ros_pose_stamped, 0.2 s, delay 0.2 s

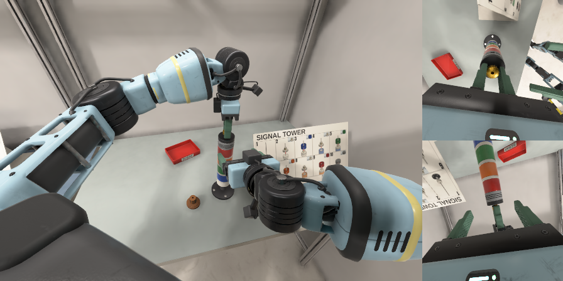R 484 115 302, 76 56 -34, -59 80 -1, 90. L 570 180 312, 0 0 -100, -90 -44 0, 25. Base. Head 25 37. Camera 135 36 621, 72 34 -61, 42 -91 0
right_pose: {position: {x: 0.4844, y: 0.1151, z: 0.3023}, orientation: {x: -0.259, y: 0.777, z: 0.177, w: 0.546}}
right_gripper: {position: 0.0897}
left_pose: {position: {x: 0.5695, y: 0.1801, z: 0.3118}, orientation: {x: 0.847, y: -0.531, z: 0.000, w: 0.002}}
left_gripper: {position: 0.0245}
base: {forward: 0.0000, left: 0.0000, turn_left: 0.000}
head: {pan: 0.434, tilt: 0.650}

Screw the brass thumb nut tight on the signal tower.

right_pose: {position: {x: 0.4838, y: 0.1157, z: 0.3025}, orientation: {x: -0.259, y: 0.777, z: 0.176, w: 0.546}}
left_pose: {position: {x: 0.5684, y: 0.1819, z: 0.3118}, orientation: {x: 0.520, y: -0.854, z: 0.002, w: -0.001}}
left_gripper: {position: 0.0002}
base: {forward: 0.0001, left: -0.0001, turn_left: 0.000}
head: {pan: 0.432, tilt: 0.650}
